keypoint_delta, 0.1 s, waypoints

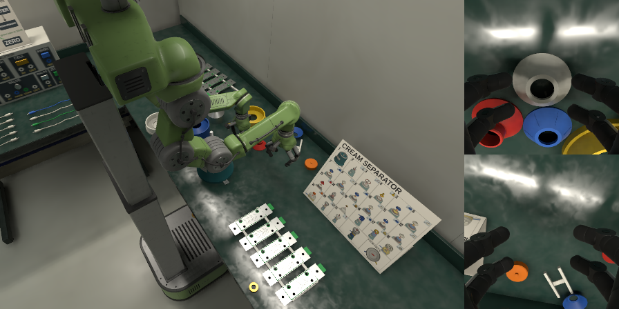R 185 976 793, 0 100 0, -75 0 66, 64, tips 19 -40 141, 18 40 141, -18 39 141, -18 -40 141. L 23 1107 1031, 0 100 0, -49 0 87, 57, tips 18 37 137, 18 -37 137, -18 -37 137, -18 37 137. Base. Camera 1919, -2 77 64, 100 2 0

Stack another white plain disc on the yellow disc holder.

R500500500496500502503500496t500500500i500500500m500500500r500500500 L502518500501500500499500500t500500500i500500500m500500500r500500500 B500500500
